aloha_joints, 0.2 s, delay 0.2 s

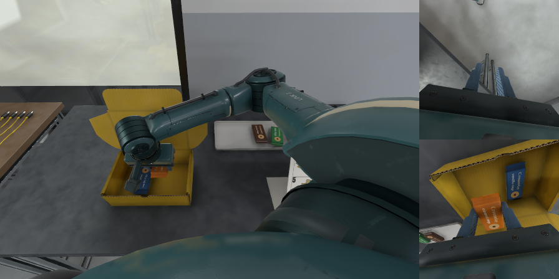R joints 72 36 -89 113 56 -95 116, 437 -152 119, 25 -20 -95, 64 77 0, 47. L joints 103 73 -110 125 89 -82 51, 360 301 185, 0 0 -100, 0 100 0, 30. Torso joints 443. Base. Head -40 46. Camera 91 -52 572, 53 -45 -72, -65 -76 0
[1.798, 1.270, -1.916, 2.173, 1.554, -1.427, 0.890, 0.27, 1.265, 0.634, -1.559, 1.973, 0.981, -1.658, 2.033, 0.42, 0.443, 0.000, 0.000, 0.000, -0.701, 0.799]

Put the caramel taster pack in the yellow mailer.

[1.798, 1.271, -1.916, 2.173, 1.554, -1.427, 0.889, 0.27, 1.173, 0.616, -1.608, 1.904, 0.877, -1.574, 2.035, 0.33, 0.443, 0.000, 0.000, 0.000, -0.700, 0.799]
